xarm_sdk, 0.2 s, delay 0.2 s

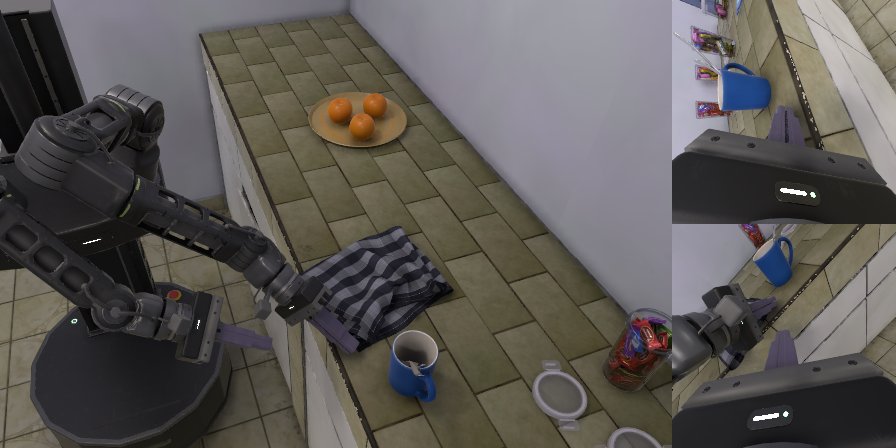R 543 336 51, 22 84 -50, 82 -44 -36, 0. L 580 488 23, 62 55 -56, -42 -37 -83, 2. Camera 1091 252 879, -67 26 -70, 35 94 2
right.set_servo_cartesian([542.5, 335.9, 50.7, -144.0, -51.9, 32.3])
right.set_gripper_position(0)
left.set_servo_cartesian([580.5, 487.7, 23.0, -124.1, 0.0, -48.5])
left.set_gripper_position(15)

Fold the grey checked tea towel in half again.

right.set_servo_cartesian([542.6, 336.1, 50.6, -144.0, -51.9, 32.3])
left.set_servo_cartesian([580.1, 488.8, 21.0, -124.2, 0.0, -48.4])
left.set_gripper_position(2)
